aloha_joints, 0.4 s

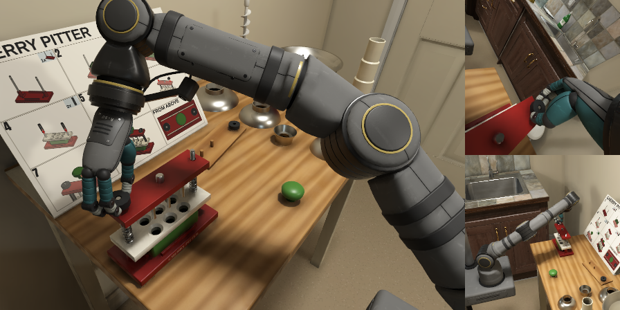R joints 18 55 71 46 -15 97 -79, 510 158 150, 0 0 -100, -36 93 0, 22, tips 13 23 104, 20 57 105, 5 57 104. Torso joints 388. Base. Camera 230 303 456, 45 -64 -62, -79 -61 5
[0.323, 0.957, 1.244, 0.794, -0.268, 1.702, -1.382, 0.27, 0.013, 0.023, 0.104, 0.020, 0.057, 0.105, 0.005, 0.057, 0.104, 0.388, 0.000, 0.000, 0.000]

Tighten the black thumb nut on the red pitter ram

[0.328, 0.954, 1.245, 0.804, -0.265, 1.692, -1.376, 0.08, 0.016, 0.051, 0.092, 0.018, 0.043, 0.100, 0.004, 0.044, 0.099, 0.388, 0.000, 0.000, 0.000]
